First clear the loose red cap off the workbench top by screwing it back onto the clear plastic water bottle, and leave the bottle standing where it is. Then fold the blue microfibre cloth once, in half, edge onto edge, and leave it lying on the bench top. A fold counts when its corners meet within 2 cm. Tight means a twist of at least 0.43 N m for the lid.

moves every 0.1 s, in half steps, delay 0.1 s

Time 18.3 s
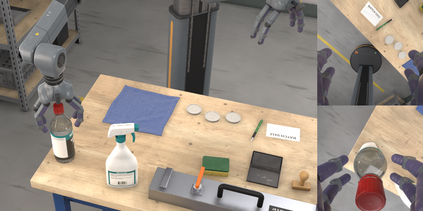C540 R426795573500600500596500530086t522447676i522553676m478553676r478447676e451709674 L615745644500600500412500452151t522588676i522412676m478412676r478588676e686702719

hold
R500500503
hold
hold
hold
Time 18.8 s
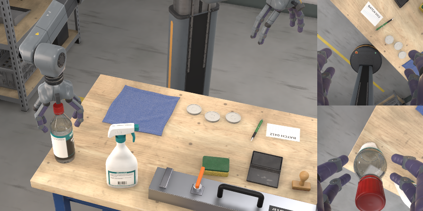C540 R426795573500600500596500529086t522447676i522553676m478553676r478447676e451709674 L615745644500600500412500452151t522588676i522412676m478412676r478588676e686702719

R499516502
R499532502
R500538503
R500532500
R499524502
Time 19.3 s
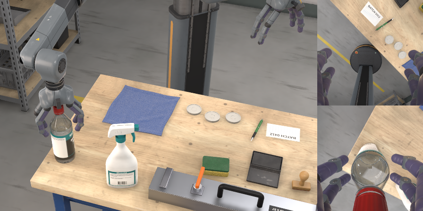C540 R426801573500600500596500529086t522447676i522553676m478553676r478447676e451710673 L615745644500600500412500452151t522588676i522412676m478412676r478588676e686702719

R500516500
R501514498
R500516500500502500500
R500520500502512501500
R497522500502526501500
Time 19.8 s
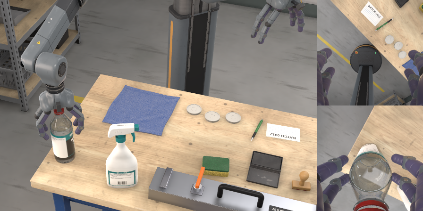C540 R426804573500600499596500527086t522447676i522553676m478553676r478447676e452710672 L615744645500600500412500452151t522588676i522412676m478412676r478588676e686702719

R497522500502544501500
R499522502502560501500
R499522502503566500500
R497522503503562500500
R497522503502540501500
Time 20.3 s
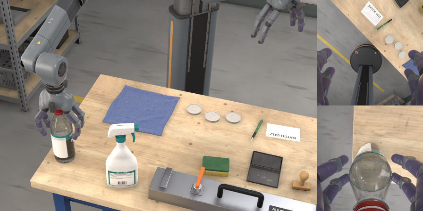C540 R426804573500600499598499480087t522447676i522553676m478553676r478447676e453709671 L615745645500600500412500452151t522588676i522412676m478412676r478588676e686702719

hold
hold
hold
R497530503504510501500
R497536503504522501500
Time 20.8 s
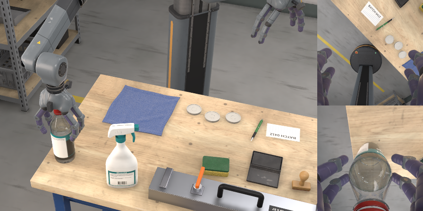C540 R426804573500600498595499468087t522447676i522553676m478553676r478447676e453709671 L615744645500600500412500452151t522588676i522412676m478412676r478588676e686702719

R497542503503526500500
R495548503503526500500
R493556505506526500500
R492562504506526500500
R490566505506526500500
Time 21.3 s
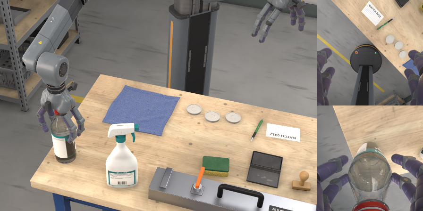C540 R427804572500600498585498447087t522447676i522553676m478553676r478447676e454709669 L616744646500600499412499452151t522588676i522412676m478412676r478588676e686702719

R490570505507528501500
R488572505507534501500
R490518487501494498500 L487506481
R489518488
hold
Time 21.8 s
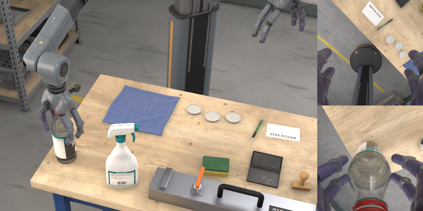C540 R427804570500600496579497439087t522447676i522553676m478553676r478447676e455708669 L616745645500600500412499452151t522588676i522412676m478412676r478588676e686703719

hold
L503498503
hold
hold
hold
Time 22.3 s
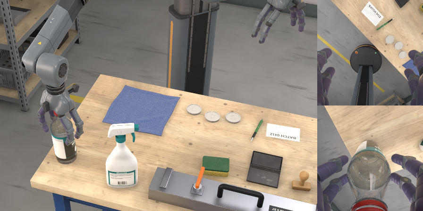C540 R426804570500600497580498440087t522447676i522553676m478553676r478447676e455708669 L615744645500600500412500452151t522588676i522412676m478412676r478588676e686702719

hold
hold
hold
hold
R496522507506500500500
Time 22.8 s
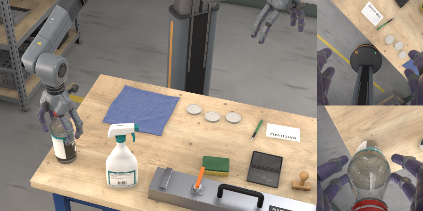C540 R426804570500600497580498440087t522447676i522553676m478553676r478447676e455708669 L615745645500600500412500452151t522588676i522412676m478412676r478588676e686702719

R498522514509500502500
R500522516
R502520513
R502518513504498498500
R501516511504494498500
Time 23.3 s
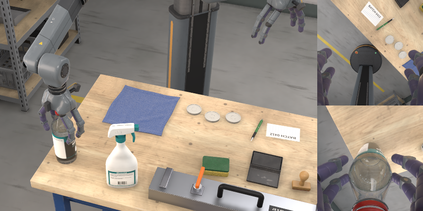C540 R427804572499600500580500440087t522447676i522553676m478553676r478447676e454707670 L615745645500600500412500452151t522588676i522412676m478412676r478588676e686702719

R499512510503490500500
R501510508501486498500
R501508508501478498500
R499506507500470500500
R499504504500466500500
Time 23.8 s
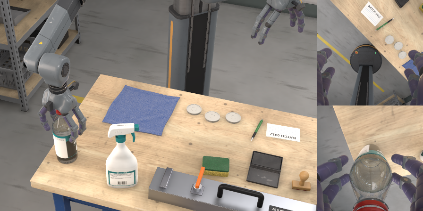C540 R428804573500600501587501452087t522447676i522553676m478553676r478447676e453708671 L615745644500600500412500452151t522588676i522412676m478412676r478588676e686702719

R499502502500466500500
R499500502500466500500
R499498502500468500500
R499498502500480500500
hold
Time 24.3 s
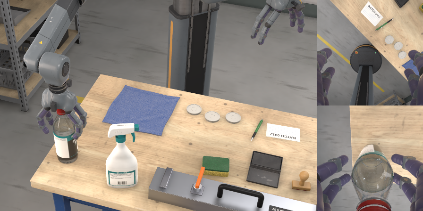C540 R427803574499600501598501480087t522447676i522553676m478553676r478447676e452708673 L615745644500600500412500452151t522588676i522412676m478412676r478588676e686702719

hold
hold
R502498501 L500504500
Re497510503 L500510500e500508500
L499516502e500516500
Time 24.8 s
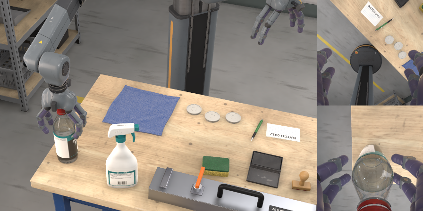C540 R427803574499600501598501481087t522447676i522553676m478553676r478447676e452708673 L615745644500600500412500452151t522588676i522412676m478412676r478588676e686702719

Re497518503 L500520500e500522500
Re497518503 L500526500e500526500
Re499522504 L502532501e500534500
Re500520503 L502534501e502536501
R500496500e500522503 L502538501e500538500
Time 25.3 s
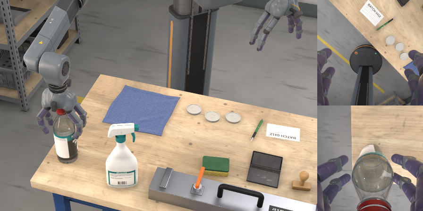C540 R427803574499600500598501481087t522447676i522553676m478553676r478447676e451713674 L615753644500600500412500452151t522588676i522412676m478412676r478588676e686709719

Re500522503 L500540500e500540500
Re500524503 L500542500e500542500
R502500501e500524503 L500542500e500542500
Re502524501 L500540500e500542500
Re502522501 L502540501e500540500
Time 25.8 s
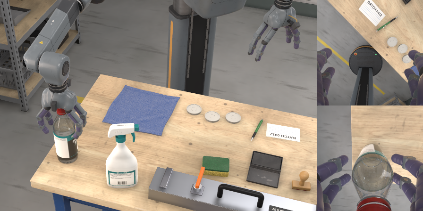C540 R427803574499600500598501481087t522447676i522553676m478553676r478447676e451719676 L615764644500600500412500452151t522588676i522412676m478412676r478588676e686720719

Re502522501 L502536501e500538500
R500500500e503520500 L502532501e500534500
Re503518500 L500528500e500528500
Re503514500 L500524500e500522500
L499518502e500516500
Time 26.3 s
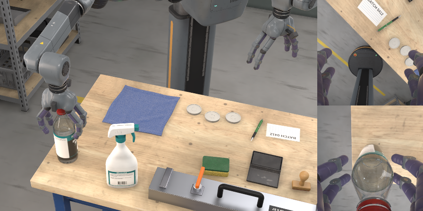C540 R427803574499600500598501481087t522447676i522553676m478553676r478447676e452725676 L615773644500600500412500452151t522588676i522412676m478412676r478588676e686730719

L500512503e502510501
Le502504501
hold
hold
R504502498
R508504496
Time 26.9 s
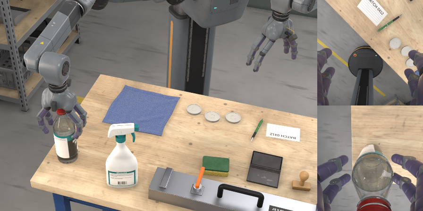C540 R427803574499600500598501481087t522447676i522553676m478553676r478447676e452726676 L615775644500600500412500452151t522588676i522412676m478412676r478588676e686732719

R507504498498500499500
R503506500
R500510500 L500500500
R498516499
R498522499
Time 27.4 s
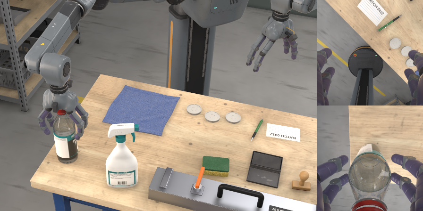C540 R429804573500600500598500481087t522447676i522553676m478553676r478447676e452726676 L615775644500600500412500452151t522588676i522412676m478412676r478588676e686732719

R497528500
R497534500
R497538500
R497540500
hold
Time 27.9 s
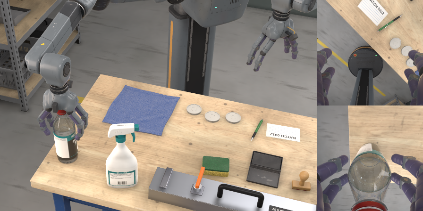C540 R429804573500600499598500480087t522447676i522553676m478553676r478447676e452727675 L615775645500600500412500452151t522588676i522412676m478412676r478588676e686732719

hold
R496546499504502501500
R496550499504506501500
R496556499502506501500
R496560499503506500500
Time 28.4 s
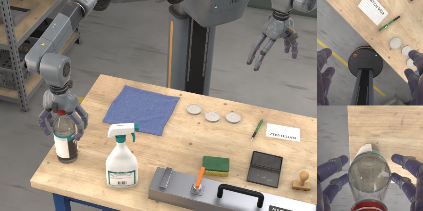C540 R429804573500600499598500479087t522447676i522553676m478553676r478447676e452728675 L615775645500600500412500452151t522588676i522412676m478412676r478588676e686732719

R494566500504508501500
R493568499504512501500
R493570499504520501500
R493570499506528502500
R493570499507530501500
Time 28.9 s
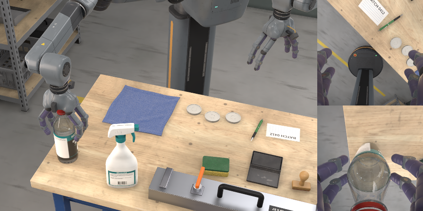C540 R429804572501600498596499472087t522447676i522553676m478553676r478447676e453728674 L616774646500600499412499452151t522588676i522412676m478412676r478588676e686732719

R493514489501500498500
hold
L492502491
hold
R499518504
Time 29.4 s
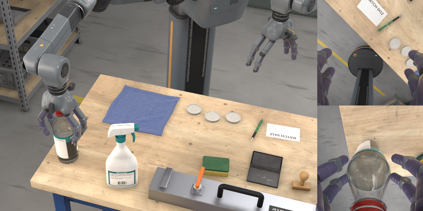C540 R428804570501600498594498465087t522447676i522553676m478553676r478447676e453727675 L615775644500600500412500452151t522588676i522412676m478412676r478588676e686732719

L500502497
hold
hold
hold
R499518502
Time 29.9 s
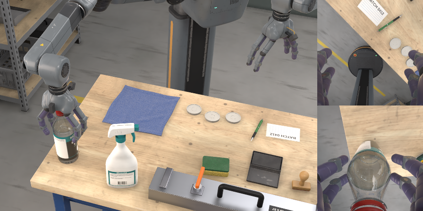C540 R428804571501600498594499465087t522447676i522553676m478553676r478447676e453727674 L615775644500600500412500452151t522588676i522412676m478412676r478588676e686732719

hold
R497518500
hold
R497518503503500500500
R499518507504500501500
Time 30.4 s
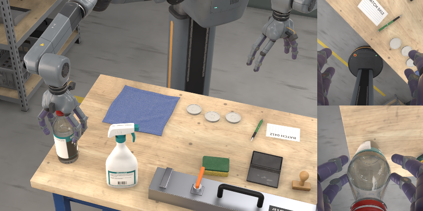C540 R428804571501600498594499465087t522447676i522553676m478553676r478447676e453727674 L615775645500600500412500452151t522588676i522412676m478412676r478588676e686732719

R499518507504500501500
R500516506
R500520506
R500526503
R499532502
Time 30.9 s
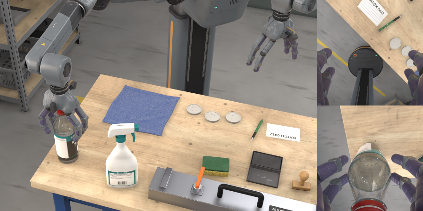C540 R429804572500600499594500465087t522447676i522553676m478553676r478447676e452726675 L615775644500600500412500452151t522588676i522412676m478412676r478588676e686732719

R497538500
R496544499
R496552499
R494556500504502501500
R493560499504506501500
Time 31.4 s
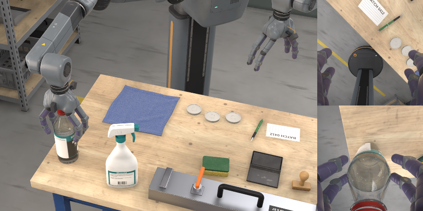C540 R429804572500600498594499465087t522447676i522553676m478553676r478447676e452727675 L615775645500600500412500452151t522588676i522412676m478412676r478588676e686732719

R493562499504512501500
R493562499506518500500
R493562499506522500500
R493562499504526501500
R492562501506526500500
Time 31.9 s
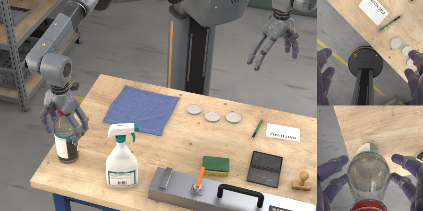C540 R429804572500600498589499454087t522447676i522553676m478553676r478447676e453727674 L616775646500600499412499452151t522588676i522412676m478412676r478588676e686732719

R492562501506526500500
R492562501504520501500
hold
R492562504506506500500
hold
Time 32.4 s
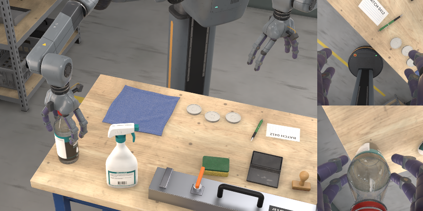C540 R430804572500600498580499440087t522447676i522553676m478553676r478447676e453727674 L616775645500600500412499452151t522588676i522412676m478412676r478588676e686732719

R492562501
hold
hold
R491562498
R491562495
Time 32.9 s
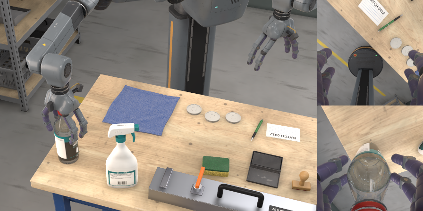C540 R430804572500600498580499440087t522447676i522553676m478553676r478447676e453727674 L616775646500600499412499452151t522588676i522412676m478412676r478588676e686732719

R493562496504510501500
R491562498506518500500 L492504488
R490562499506522500500
R492562501506522500500
R490562502506522500500
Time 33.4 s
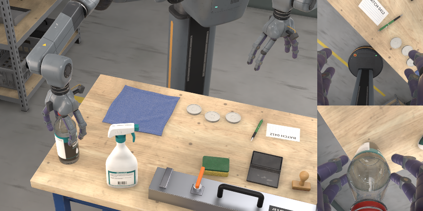C540 R430804571499600497573499432087t522447676i522553676m478553676r478447676e454726673 L616775646500600499412499452151t522588676i522412676m478412676r478588676e686732719

R489562501507522498500
hold
R489562504506506500500
hold
hold
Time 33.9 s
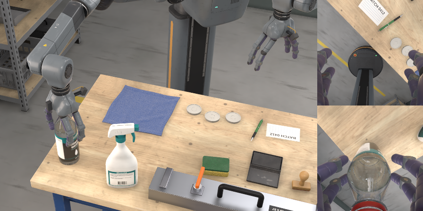C540 R430804570499600498564499423087t522447676i522553676m478553676r478447676e454726673 L616775645500600500412499452151t522588676i522412676m478412676r478588676e686732719

hold
R490554502t500502500i500498500m500498500r500502500 Lt500498500i500502500m500502500r500498500
R492546504t500505500i500495500m500495500r500505500 Lt500490500i500510500m500510500r500490500
R493538502m500495500r500505500 Lt500488500i500512500m500512500r500488500
R496530502t500504500i500495500m500495500r500505500 Lt500490500i500511500m500511500r500489500
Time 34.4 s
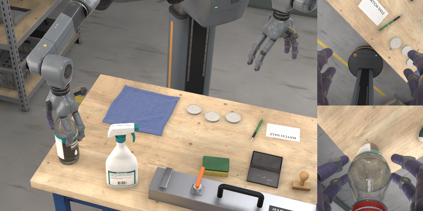C540 R430804571499600499563500423083t522449676i522551676m478551676r478449676e455726673 L615775645500600500412500452148t522584676i522416676m478416676r478584676e686732719

R496522502t500506499i500491499m500491499r500509499 Lt500493500i500511500m500511500r500489500
R499516502501500498500t500502500i500498500m500498500r500502500 Lt500495500i500511500m500511500r500489500
R499508502 Lt500495500i500511500m500511500r500489500
R499500502t500504501i500496501m500496501r500504501 Lt500494500i500504500m500504500r500496500
Rt500510500i500495500m500493500r500507500 Lt500492500i500504500m500504500r500496500
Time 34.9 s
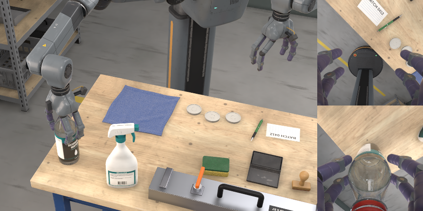C540 R430804571500600500563500423071t522454676i522545676m478545675r478455675e454725674 L615775644500600500412500452116t522570676i522435676m478435676r478565676e686732719

R502502501t500505500i500495500m500495500r500505500 Lt500501500i500504500m500504500r500496500
Rt500505500i500495500m500495500r500505500 Lt500494501i500518500m500518500r500482500
Rt500500499i500495500m500495500r500505500 Lt500497500i500501500m500501500r500499500
R500502500t500509498i500488498m500488498r500512498 Lt500491500i500507500m500507500r500493500
Rt500519495i500476493m500475493r500525493 Lt500499499i500492500m500492500r500508500
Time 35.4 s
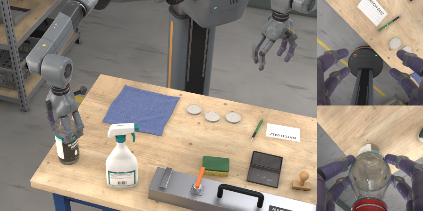C540 R430803571500600500563500423059t522461676i522539676m478539676r478461676e454724674 L615775644500600500412500452095t522562677i522447676m478447676r478553676e686732719

Rt500527492i500466488m500465488r500536488
Rt500524493i500468490m500468490r500533490
Rt500520495i500473492m500472492r500528492 Lt500501500
Rt500516495i500477493m500476493r500524493
Rt500514497i500481495m500480495r500520495
R500498500t500512497i500484496m500483496r500517496 L498502499
R500492500t500511498i500485497m500485497r500516497 L490504497494506498500
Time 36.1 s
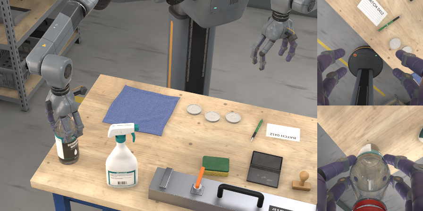C540 R430804571500600500563500423052t522464675i522535675m478535675r478464675e454724674 L615775644500600500412500452102t522561676i522440676m478440676r478560676e686732719

R503482500t500510498i500487497m500486497r500515497 L480508493490512494500
R512468502500498500500r500514497 L468512489482518493500
R525458505500496500500t499509498i500488497m500487497r500513497 L459516486477524491500
R552462513500490500500m500488497 L456518487474528491500
R577474518498484499500t500508498i500489497r500512497 L456518484474526494500
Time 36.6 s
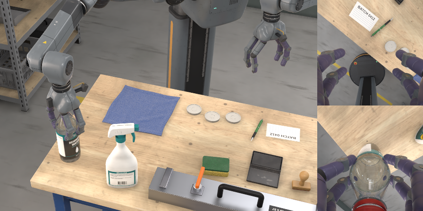C540 R431800571500600501564501423053t523464676i522536676m478536676r478463676e454722675 L609777641504599490408500462102t522561676i522440676m478440676r478560676e684731717

R588488520500482500500 L457518482473526495500
R591494519500482500500t500509498i500488497m500487497r500513497 L456518484473526495500
R591496519501482498500i500487497m500486497 L456520484474528496500
R588494520501482498500r500514497 L456520484473528498500
R588494520500482500500 L458518485472526500500
